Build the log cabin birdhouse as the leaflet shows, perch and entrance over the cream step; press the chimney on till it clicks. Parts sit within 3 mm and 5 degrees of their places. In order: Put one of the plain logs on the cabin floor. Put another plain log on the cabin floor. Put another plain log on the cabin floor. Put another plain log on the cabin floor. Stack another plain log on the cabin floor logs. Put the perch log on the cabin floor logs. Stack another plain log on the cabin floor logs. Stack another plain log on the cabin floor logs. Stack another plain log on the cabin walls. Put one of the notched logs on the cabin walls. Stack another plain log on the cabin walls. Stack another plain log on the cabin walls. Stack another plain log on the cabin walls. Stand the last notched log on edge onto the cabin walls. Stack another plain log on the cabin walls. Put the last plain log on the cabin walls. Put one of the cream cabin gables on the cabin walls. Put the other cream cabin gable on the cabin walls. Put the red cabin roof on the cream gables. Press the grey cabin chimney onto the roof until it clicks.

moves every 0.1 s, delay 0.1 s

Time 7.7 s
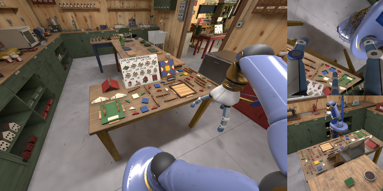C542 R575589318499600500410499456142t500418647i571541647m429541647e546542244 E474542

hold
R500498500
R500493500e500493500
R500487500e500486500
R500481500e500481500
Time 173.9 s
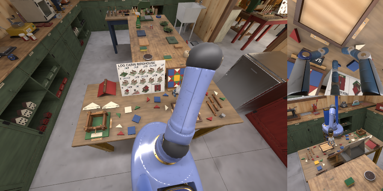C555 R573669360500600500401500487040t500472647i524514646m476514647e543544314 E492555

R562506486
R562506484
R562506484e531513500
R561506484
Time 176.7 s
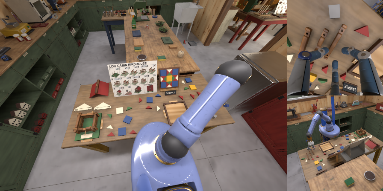C555 R626675347500600500401500486040t500472647i524514646m476514647e575558313 E492555

R502524497
R501521498
R500518499e511509499
R500515500
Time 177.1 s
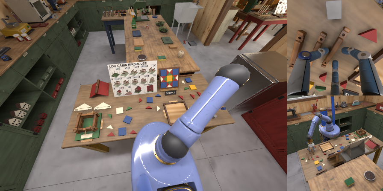C555 R626684345500600500401500485040t500472647i524514646m476514647e579563315 E492555

R500509500
hold
hold
hold
Rt500503500i498499500m502498500
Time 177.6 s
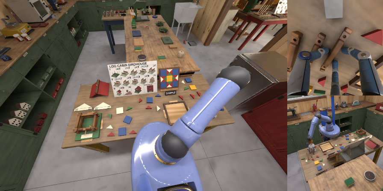C555 R626688346500600500401500485040t500472647i524514646m476514647e581565315 E492555

Rt500509500i493496500m507496500
Rt500512500i490494500m511494500
Rt500506500i491495500m506497500
Rt500503500i496498500m505497500
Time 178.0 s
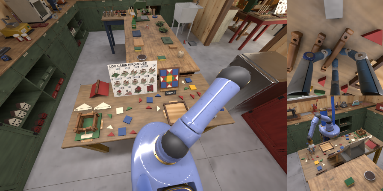C555 R626688346500600500401500485024t500481647i517510647m483510647e581565315 E492555

Rt500503499i499499499m502498499
Rt500514493i487491492m515490491
Rt500524487i476484483m526484481
R499497500t500527484i474483480m526482479
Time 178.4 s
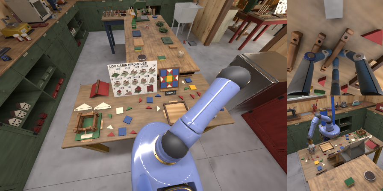C555 R626688345500600500401500485014t500482647i510509644m491509644e581565315 E492555

R495485501t500525485i481485484m518484484
R487473504t500524486i483485485m517484485
R468475509t500523487i483485486m516485486
R450484514
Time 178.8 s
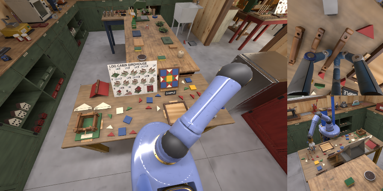C555 R624682346500600500401500485010t500483646i506509642m495509642e578560313 E492555

R442490517
R440492517
R439493517
R439494516
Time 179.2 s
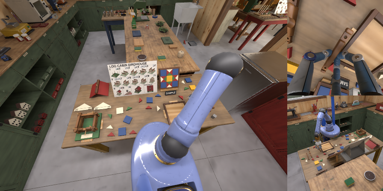C555 R597676354501600500401501485010t500483646i506509642m495509642e563551315 E492555

R438494515500500500500i484485487e463490504
R438494513t500523488e463491503
R438494510e465491500
R438494507e467492497
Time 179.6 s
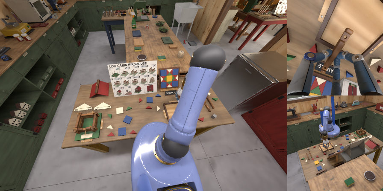C555 R570673360501600500401501485010t500483646i506509643m495509642e548546316 E492555

R438494502i484486487m516485487e468492494
R437493497t500522488i485486487m515485487e469491491
R438494491i485486488e470491488
R439494488m514486488
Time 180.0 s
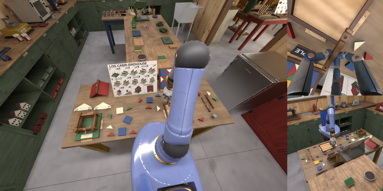C555 R546671360502600500401502485010t500483646i506509643m495509642e533542313 E492555

R439494485t500521488
R439494483i486487488
R441494481t500521489
R440494480500501501500
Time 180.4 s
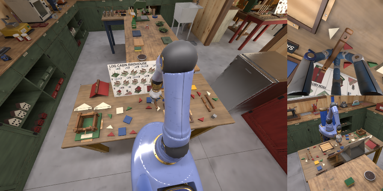C555 R516668353502600500401502485010t500483646i506509643m495509642e520539307 E492555

R440494480
R440494480
R440494480
R440494480e475502487
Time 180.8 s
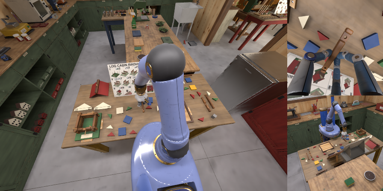C555 R491665344502600501401502486010t500483646i506509642m495509642e511537300 E492555

R441494480
R441494479499500500500
R441494479
R440494480
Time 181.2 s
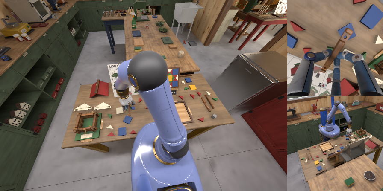C555 R465663335503600500401503486010t500483646i506509642m495509642e500539294 E492555

R440494480
R441493480i486487489
R441493480
R442494480e471516490
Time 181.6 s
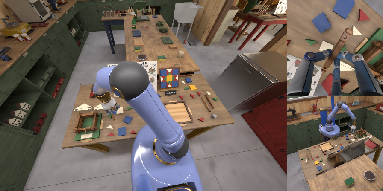C555 R439660326503600500401503486010t500483646i506509642m495509642e489543291 E492555

R442495479e470519490
R442494480
R445494481
R451495483
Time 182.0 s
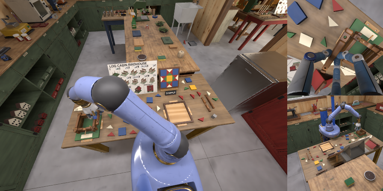C555 R413657318503600500401503486010t500483646i506509642m495509642e476552287 E492555

R466497488
R481498494501501501500
R492499498
R497499500500500500500
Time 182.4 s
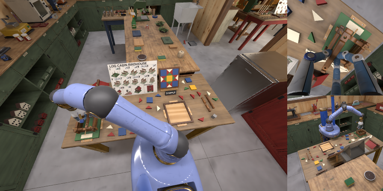C555 R400656313503600501401503487010t500483646i506509642m495509642e468560286 E492555

hold
hold
R501500500500500501500
hold
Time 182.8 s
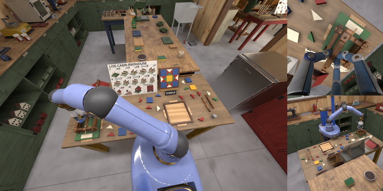C555 R400656313503600500401503487010t500483646i506509642m495509642e467560286 E492555

hold
hold
R503504500500501500500
R505508501
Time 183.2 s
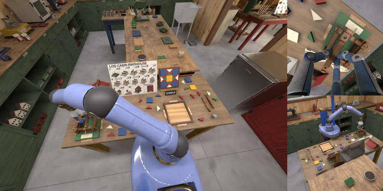C555 R400657313502600500401502487010t500483646i506509642m495509642e467560286 E492555

R506510501500502500500
R506510501
R504510500
R501509500
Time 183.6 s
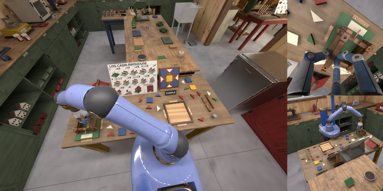C555 R403661314502600500401502489010t500483646i506509642m495509642e467560286 E492555

R500508500
R500507500
R500504500
hold
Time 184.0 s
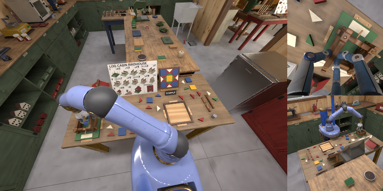C555 R403665314502600500401503489010t500483646i506509642m495509642e467561287 E492555

R500500500
hold
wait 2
R500509500
R500518500
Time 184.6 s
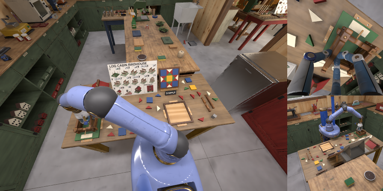C555 R402665314502600500401502489010t500483646i506509642m495509642e466561287 E492555

R500519500
R501513500
R501506500
hold
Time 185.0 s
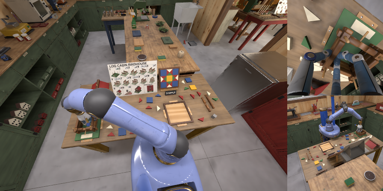C555 R403672314502600500401502489010t500483646i506509642m495509642e464565288 E492555

hold
R500502500t500511495i493493495m507493495
Rt500500501i499500500m501500500
R500501500t500499500i501500500m499500500
Rt500499500i501501500m499500500
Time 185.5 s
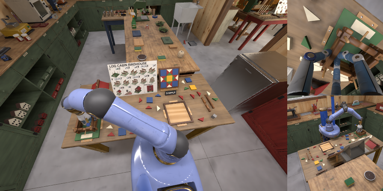C555 R402672314502600501401502489012t500481647i507510643m495510643e464565288 E492555

Rt500499499i501501500m498500500
Rt500498499i502501500m498501500
Rt500492499i510503501m487504501
R500500500t500491500i513503503m483505503
Rt500495500i512503503m487503503
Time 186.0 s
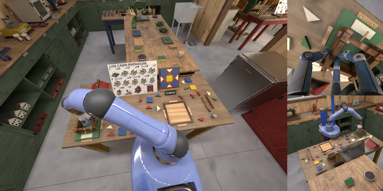C555 R403672314502600500401502489020t500477646i511511643m490511643e464565288 E492555

Rm493501502
Ri504501501m497500501
R500499500
hold
